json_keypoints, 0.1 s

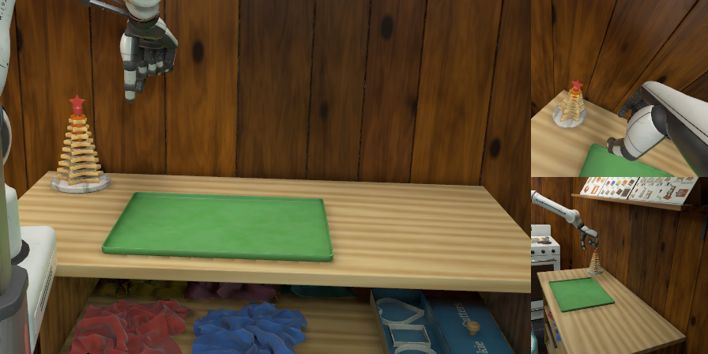R 704 -237 271, 9 12 -99, 96 -26 6, 35, tips 21 28 176, 21 106 178, 9 62 105, -14 57 94, -30 56 85. Base. Camera -947 -254 573, 94 -17 -29, -17 -99 3
{"arm": {"points": [692.7, -251.2, 390.0, 677.2, -230.1, 269.7, 730.0, -244.2, 272.9], "thumb": [21.2, 27.8, 176.4], "index": [20.9, 105.8, 177.6], "middle": [8.8, 61.9, 105.0], "ring": [-14.2, 57.1, 93.8], "little": [-30.2, 55.8, 84.5]}, "base": [0.0, 0.0, 0.000]}

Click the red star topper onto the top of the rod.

{"done": true}
